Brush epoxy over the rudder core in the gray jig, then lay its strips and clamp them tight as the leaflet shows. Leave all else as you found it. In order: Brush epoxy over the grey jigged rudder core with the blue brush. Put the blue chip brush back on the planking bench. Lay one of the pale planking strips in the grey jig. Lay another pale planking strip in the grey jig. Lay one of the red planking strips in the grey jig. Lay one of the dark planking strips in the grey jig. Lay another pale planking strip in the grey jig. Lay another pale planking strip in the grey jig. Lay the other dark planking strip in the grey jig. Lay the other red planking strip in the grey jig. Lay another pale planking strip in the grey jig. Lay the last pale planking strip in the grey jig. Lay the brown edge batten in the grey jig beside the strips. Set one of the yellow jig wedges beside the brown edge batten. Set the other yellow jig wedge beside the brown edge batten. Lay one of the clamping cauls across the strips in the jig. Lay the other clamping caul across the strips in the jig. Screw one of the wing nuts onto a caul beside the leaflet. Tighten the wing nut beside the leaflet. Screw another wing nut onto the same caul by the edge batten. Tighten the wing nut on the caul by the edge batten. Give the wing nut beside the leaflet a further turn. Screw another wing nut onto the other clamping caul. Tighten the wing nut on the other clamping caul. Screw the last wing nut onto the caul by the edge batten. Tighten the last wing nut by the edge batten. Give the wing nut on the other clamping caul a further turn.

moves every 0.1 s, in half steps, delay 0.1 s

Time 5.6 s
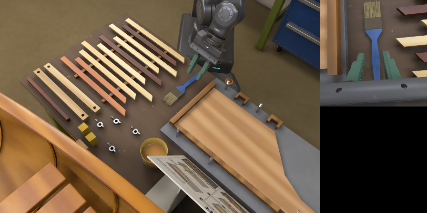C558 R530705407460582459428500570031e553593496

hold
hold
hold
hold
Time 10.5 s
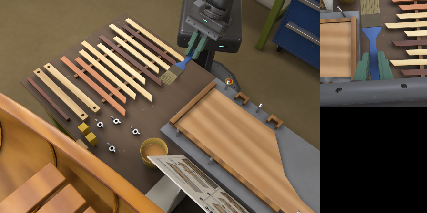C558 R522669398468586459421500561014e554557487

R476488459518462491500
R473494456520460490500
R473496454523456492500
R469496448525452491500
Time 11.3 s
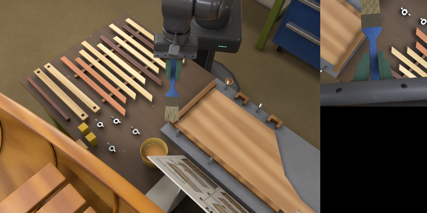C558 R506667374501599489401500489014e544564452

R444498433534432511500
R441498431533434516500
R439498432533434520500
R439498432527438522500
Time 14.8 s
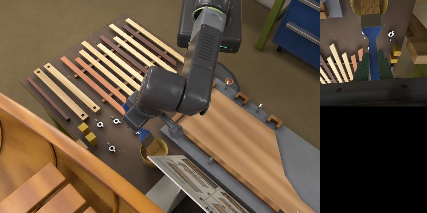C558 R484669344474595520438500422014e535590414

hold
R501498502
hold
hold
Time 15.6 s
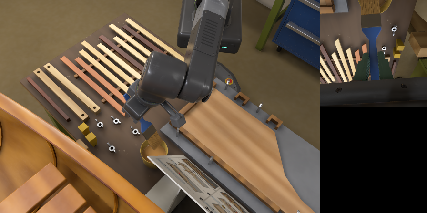C558 R488665351475595519437499422014e539581422

R565506590496508495500
R562518587496508493500
R552536575496508493500
R541548559496506495500
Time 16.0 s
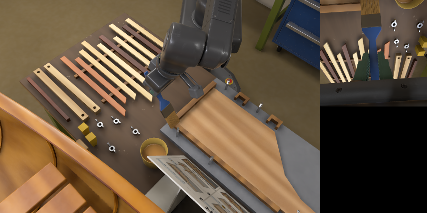C558 R501668369480597517433500426014e544571437

R527544536
R514532521
R505522511
R501516504
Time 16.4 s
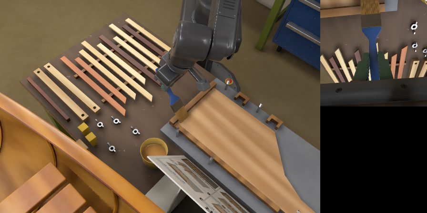C558 R506677376482597517431500427014e545570438

R501508502
hold
hold
R501502502
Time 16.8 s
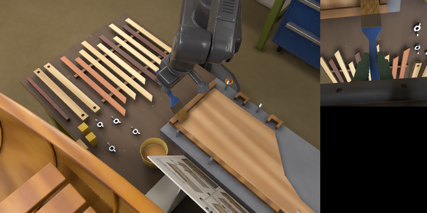C558 R506679376482597517431500427014e545570438

R504508499
R525506478
R550502455
R561500443
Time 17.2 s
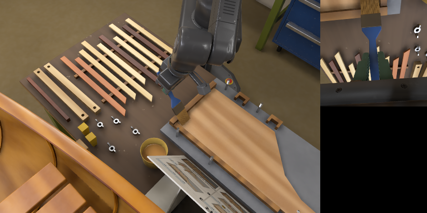C558 R509680373482597516431500427014e547572434

R563502443
R561500443
R561500443
R561500443
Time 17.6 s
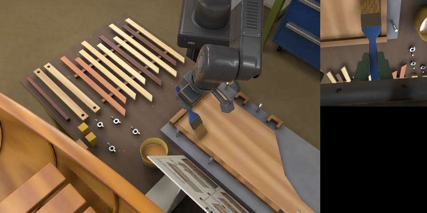C558 R523680360482597517431500427014e553577427

R562500445
R561502443
R561502443
R559502444
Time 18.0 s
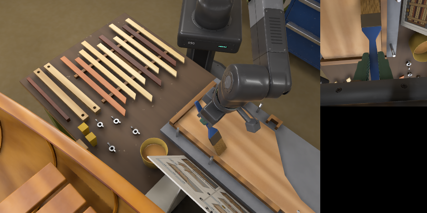C558 R536680347482597517431500427014e559583419

R559500444
R561500443
R561502443
R559502444
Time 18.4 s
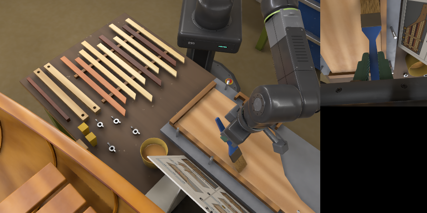C558 R550680335482597517431500427014e566592410

R559502444
R559502444
R555502453
R537502498
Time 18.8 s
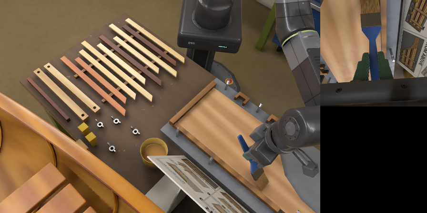C558 R563680322482597517431500427014e572604402

R510502545
R477498565
R451498562
R439498557
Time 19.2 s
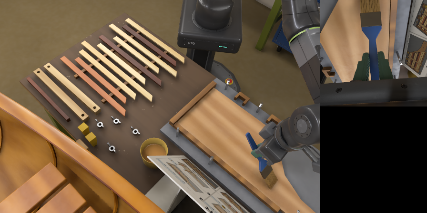C558 R563681330482597516431500427014e570593410

R439498557
R441498558
R441498558
R441498558
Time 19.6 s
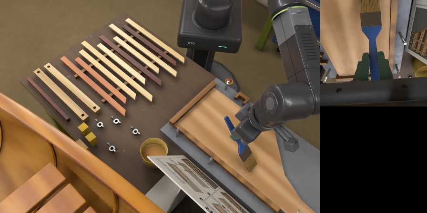C558 R550681342482597516431500427014e564584418

R441500558
R443500557
R443500555
R441500556
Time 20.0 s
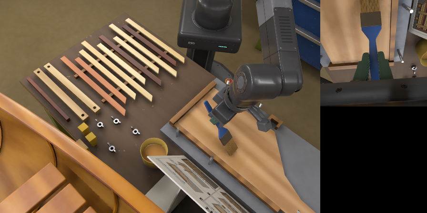C558 R537681355483597516431500427014e558578425

R441498558
R441500558
R443500557
R443500557
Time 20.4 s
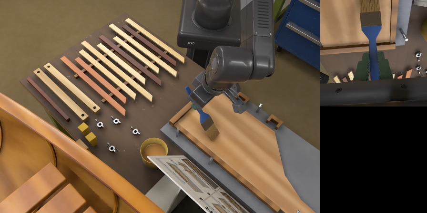C558 R524682367483597516431500427014e552573433

R443500557
R441500558
R443498549
R447500513
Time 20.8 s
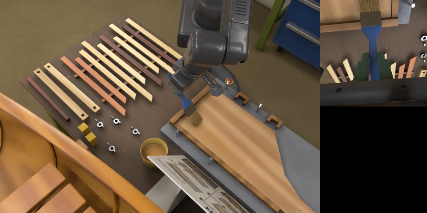C558 R512682379483597516431500427014e547569439

R454498477
R474488474
R492480492
R501482502
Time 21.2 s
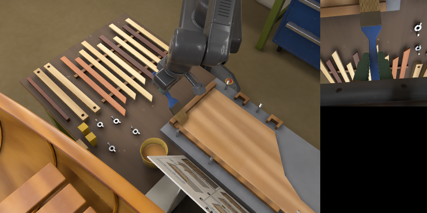C558 R504680376483597518432501427014e544571437

hold
hold
hold
hold
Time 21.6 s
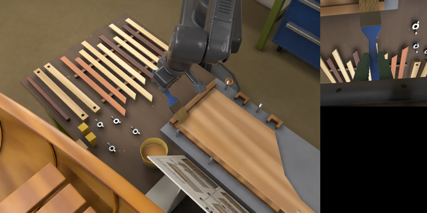C558 R504679376482597517431500427014e544571437

R500474500
R494452493501500502500
R483440476505498505500
R469444457508494508500
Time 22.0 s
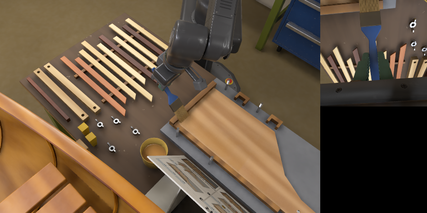C558 R503672375481597517431500427014e544570438

R458462439509494510500
R452480432507494510500
R448492427507494510500
R448496427507494510500
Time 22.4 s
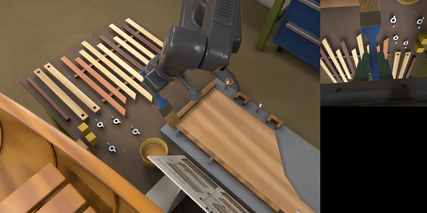C558 R493665361474594522435500424014e541579425

R453502434507496509500
R459506443506496507500
R472508460
R486510479
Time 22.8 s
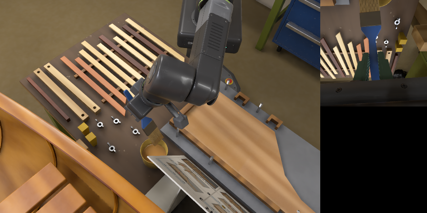C558 R484666347468591527437501422014e537590413

R494506493499498502500
hold
hold
hold
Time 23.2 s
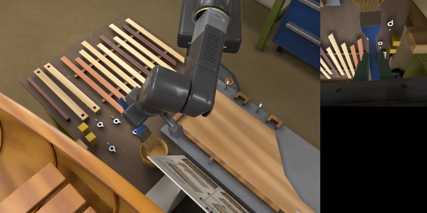C558 R482667345467591526438500422014e536591412

R507518496500502500500
R514536492
R516544491
R515544494
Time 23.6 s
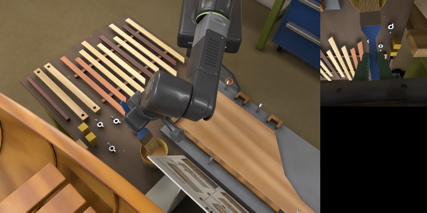C558 R484673343467591526437500422014e537594409

R509546495498502499500
R506542498
R502526501
hold
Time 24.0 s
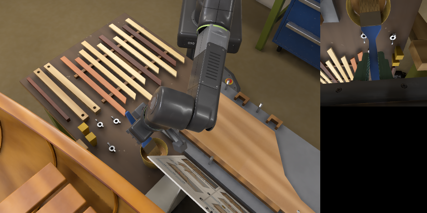C558 R486682342468591526437500423014e537597407

R501498502
R501494502
R499478502
R499460502
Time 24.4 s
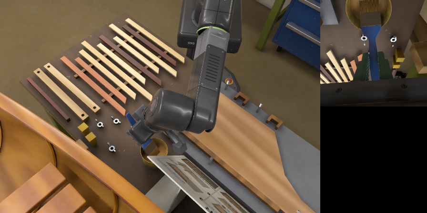C558 R486682342468591526437500423014e537596408

R495452505
R494452508
R493454510
R491456511
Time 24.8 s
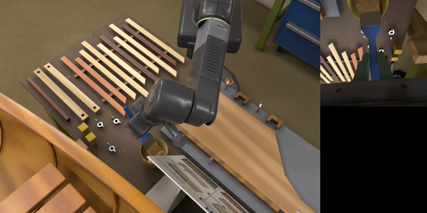C558 R485672343468591526437500423014e537593411

R494472508
hold
hold
hold
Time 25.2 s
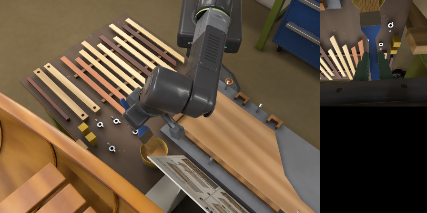C558 R483667344468591526437500423014e537592412

hold
R515490523
R532484547499502498500
R551484571497504497500
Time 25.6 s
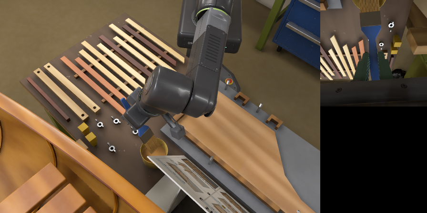C558 R485666347468591526436500423014e538587416

R559494585496506495500
R562506589496508495500
R562518587496508493500
R553536572496506493500
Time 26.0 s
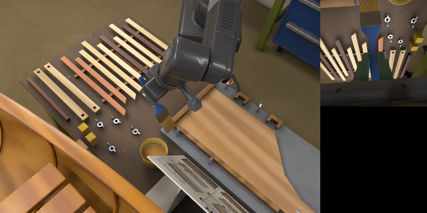C558 R498667365472593524433499426014e544574431

R541546557496506495500
R527544538
R515532523
R507522510
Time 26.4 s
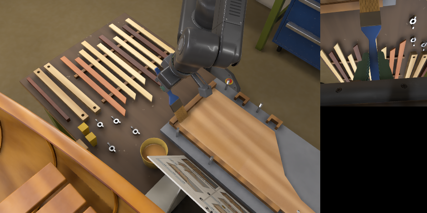C558 R506676376476594523430500428014e546571435

R501516504
R499512502
R504510499
R527504476
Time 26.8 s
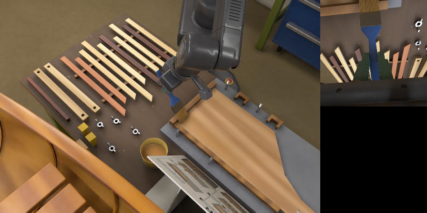C558 R506679376476594524430500428014e546572434

R551502452
R562502441500500500500
R565502442
R563502443
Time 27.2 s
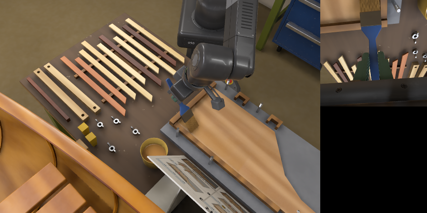C558 R517680366476594523430500428014e552576427

R563500443
R564500440
R564500440
R563500443
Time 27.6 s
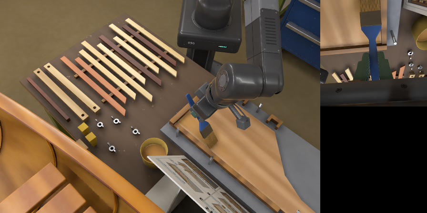C558 R530680353476594523430500428014e558583419

R561502443
R563502443
R561502450
R550502484
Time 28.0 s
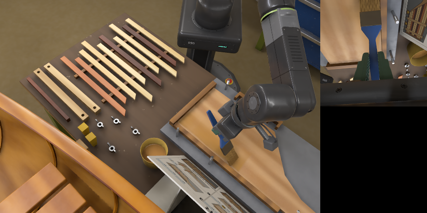C558 R544680340476594523430500428014e565591411

R533502522
R496500547
R463500554
R445500555
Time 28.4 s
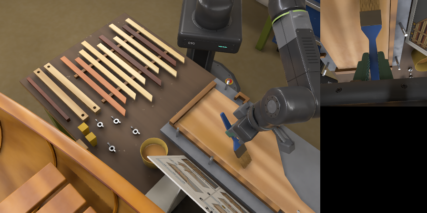C558 R548681345476594523430500428014e565586416

R442500554
R442500554502500501500
R445500555
R447500554
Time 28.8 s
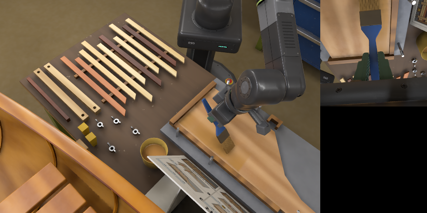C558 R535681356476594523430500428014e559579423

R447498554
R445500555
R444500553
R446500552
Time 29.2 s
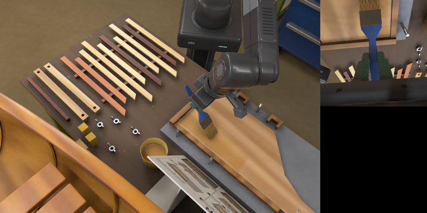C558 R524681368476594523430500428014e553574430

R446500552
R445500555
R450500551
R469500531
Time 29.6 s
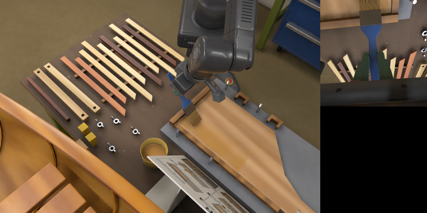C558 R512681379476594523430500428014e548571436

R491498511
hold
hold
R525500528
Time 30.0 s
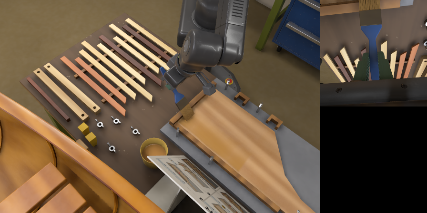C558 R509681381476594524430500428014e548571437

R548502547
R561500516
R562500468
R561502443
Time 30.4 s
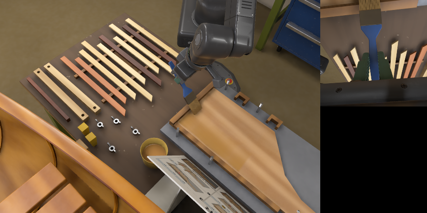C558 R519681385476594523430500428014e553569439

R559502442
R559502444
R559502444
R559502444
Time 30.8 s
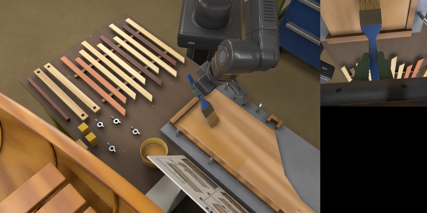C558 R532682372476594524430500428014e558573431

R559502444
R561502443
R561502443
R559500444
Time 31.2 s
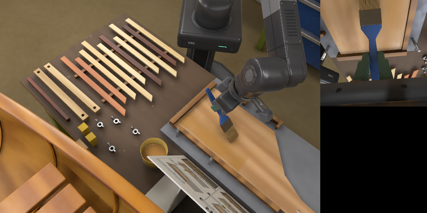C558 R545682360476594524430500428014e565580424

R559500444
R557502445
R557502445
R559502444
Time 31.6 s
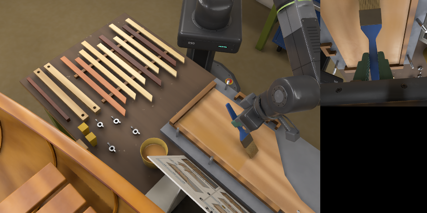C558 R558682347476594524430500428014e571588415

R555502453
R537502500
R513502548
R481500566
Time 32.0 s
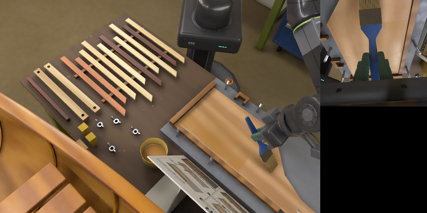C558 R568683342476594524430500428014e575589415

R455498560
R441500556
R440500554
R441498556
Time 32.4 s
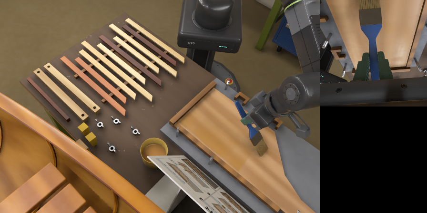C558 R559683355476594523430500428014e570581423

R443498555
R443500555
R443500555
R443500557
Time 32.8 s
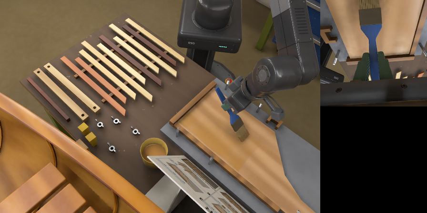C558 R547683367476594523430500428014e563575430

R443500557
R443500555
R443500555
R443500555
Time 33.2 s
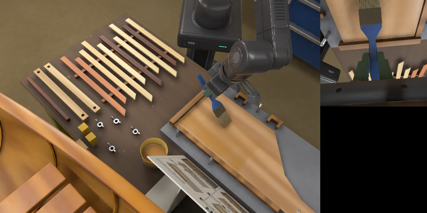C558 R534683379477594523430500428014e558570438

R443500557
R443500557
R443500549
R445500511
